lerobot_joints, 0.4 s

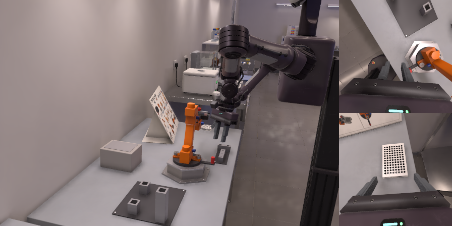R joints 61 63 -121 58 3 9 -79, 531 -547 841, 57 3 -82, 6 -100 0, 103. L joints 114 46 -131 135 -70 -10 53, 338 223 1043, 9 15 -98, 87 -50 0, 32. Torso joints 882. Base. Camera 98 1473 1525, 34 -90 -29, -93 -36 4
{"right_j1.pos": 60.9, "right_j2.pos": 62.7, "right_j3.pos": -120.9, "right_j4.pos": 57.8, "right_j5.pos": 2.7, "right_j6.pos": 9.5, "right_j7.pos": -78.8, "right_grip.pos": 94, "left_j1.pos": 113.7, "left_j2.pos": 45.8, "left_j3.pos": -131.0, "left_j4.pos": 134.8, "left_j5.pos": -70.0, "left_j6.pos": -10.5, "left_j7.pos": 53.2, "left_grip.pos": 29, "t1.pos": 882.3, "forward.pos": 0.0, "left.pos": 0.0, "turn_left.pos": 0.0}

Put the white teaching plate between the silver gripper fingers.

{"right_j1.pos": 61.0, "right_j2.pos": 62.4, "right_j3.pos": -120.8, "right_j4.pos": 57.6, "right_j5.pos": 2.5, "right_j6.pos": 9.4, "right_j7.pos": -78.7, "right_grip.pos": 94, "left_j1.pos": 113.7, "left_j2.pos": 45.8, "left_j3.pos": -131.0, "left_j4.pos": 134.8, "left_j5.pos": -70.0, "left_j6.pos": -10.5, "left_j7.pos": 53.3, "left_grip.pos": 29, "t1.pos": 882.3, "forward.pos": 0.1, "left.pos": 0.0, "turn_left.pos": 0.0}
